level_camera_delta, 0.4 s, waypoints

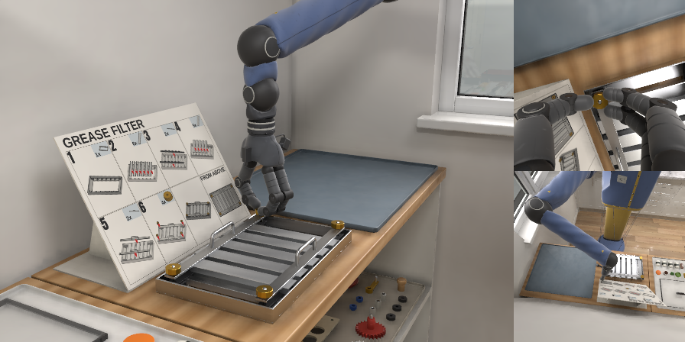R 7 444 1219, 0 100 1, 65 1 -76, 14, tips 0 -20 158, 15 15 161, -15 18 161. Base. Camera 488, 0 28 96, 100 1 0

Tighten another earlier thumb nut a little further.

R498499499500500500503t500497500i500503500m500502500 B500500500
